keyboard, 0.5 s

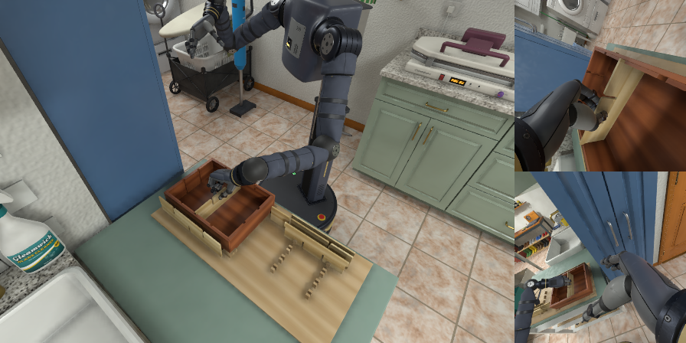R -181 404 1056, 36 54 -77, -93 13 -34, 96, tips 15 -12 123, 21 106 124, 4 106 125, -13 107 122, -28 104 102. L -118 729 618, -36 91 -20, 57 5 -82, 0, tips 17 -43 122, 21 -58 125, 3 -55 122, -10 -40 66, -21 -39 60. Base. Camera 809, 1 70 71, 100 -1 0

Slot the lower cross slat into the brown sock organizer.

L> f9 thumb -1 12 5 index 0 -7 3 middle -1 -4 2
